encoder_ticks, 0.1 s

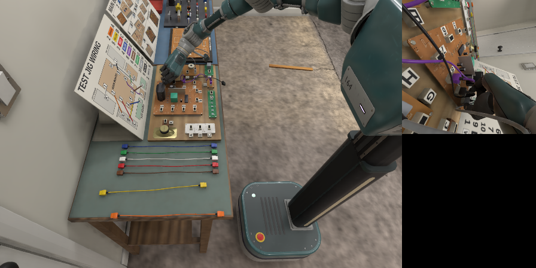R joints 63 57 -115 47 16 51 5, 583 -424 820, 67 3 -74, 7 99 10, 3, tips 11 34 123, 16 59 125, 6 45 63, -10 43 56, -22 42 51. Torso joints 775. Base. Camera 455 369 1550, -3 -57 -82, -100 3 1
2770,2701,740,2579,2232,2630,2110,3,11,34,123,16,59,125,6,45,63,-10,43,56,-22,42,51,775,0,0,2048

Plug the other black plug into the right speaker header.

2770,2700,736,2581,2227,2626,2111,0,17,55,116,20,38,116,6,44,63,-10,44,56,-21,41,52,775,0,0,2048
